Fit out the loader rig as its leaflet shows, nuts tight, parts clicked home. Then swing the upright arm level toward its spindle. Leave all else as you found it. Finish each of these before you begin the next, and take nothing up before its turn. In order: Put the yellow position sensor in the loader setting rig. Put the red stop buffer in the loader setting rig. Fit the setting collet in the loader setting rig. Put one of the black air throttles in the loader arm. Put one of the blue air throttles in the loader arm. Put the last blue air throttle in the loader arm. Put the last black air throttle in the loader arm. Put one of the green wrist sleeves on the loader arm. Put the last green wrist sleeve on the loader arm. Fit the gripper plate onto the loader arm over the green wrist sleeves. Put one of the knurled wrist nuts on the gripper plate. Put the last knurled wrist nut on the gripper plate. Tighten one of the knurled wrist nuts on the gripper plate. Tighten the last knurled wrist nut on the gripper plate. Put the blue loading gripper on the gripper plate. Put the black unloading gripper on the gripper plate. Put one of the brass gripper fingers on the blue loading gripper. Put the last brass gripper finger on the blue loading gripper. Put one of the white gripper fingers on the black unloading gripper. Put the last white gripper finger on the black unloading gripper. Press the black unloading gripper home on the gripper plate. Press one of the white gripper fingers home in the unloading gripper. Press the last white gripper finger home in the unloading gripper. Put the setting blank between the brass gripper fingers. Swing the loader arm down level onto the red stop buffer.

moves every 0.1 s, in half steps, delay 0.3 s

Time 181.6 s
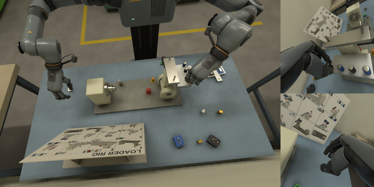C566 R401652320498600501475501403029t517524624i526569625m506570625r487540566e375605427 L549633322495600497574506567002t518467624i525442625m506455564r486457557e623618404

L497506498503500495500
L498508496504500493500t500493498
L499510497504500493500
L498508499
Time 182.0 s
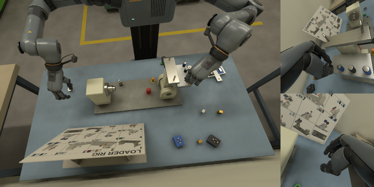C566 R401652320498600501475501403029t517524624i526569625m506570625r487540566e375605427 L549634321496600498574505567002t518467624i525442625m506455564r486457557e623618403

L500506500
L500504500
L500506500
L500506500
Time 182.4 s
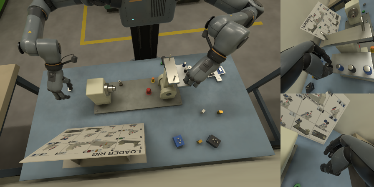C566 R401652320498600501475501403029t517524624i526569625m506570625r487540566e375605427 L548636321500600500575500567002t517467624i525442625m506455564r486457557e623618401

L500506500
L500506500
L500506500
L500506500
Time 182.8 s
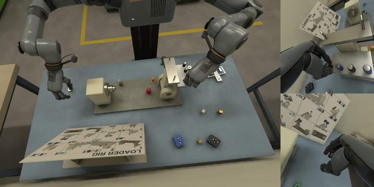C566 R401652320498600501475501403029t517524624i526569625m506570625r487540566e375605427 L548637321500600500575500567002t517467624i525442625m506455564r486457557e623618401

L500506500
L500506500t502492497i499507497
L500506500t502490497i499509497m500500499r500500499
L500506500t502489496i499510496
